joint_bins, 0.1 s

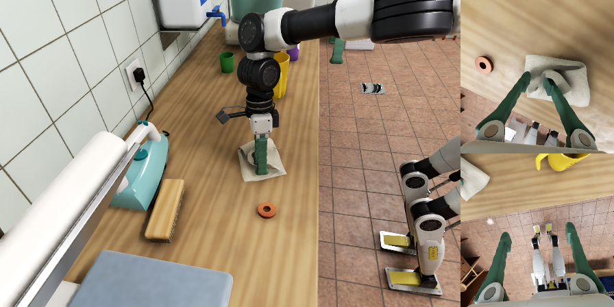R joints 153 -3 -115 94 -61 33 -172, 513 16 220, 0 0 -100, 0 -100 0, 124. L joints 122 17 -118 57 -76 12 -34, 683 316 23, -5 16 -99, 27 -95 -16, 31. Torso joints 440. Camera 600 881 567, 21 -72 -66, -97 -22 -7

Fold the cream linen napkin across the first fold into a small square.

128 128 128 128 128 128 128 255 128 130 128 129 128 128 127 57 128
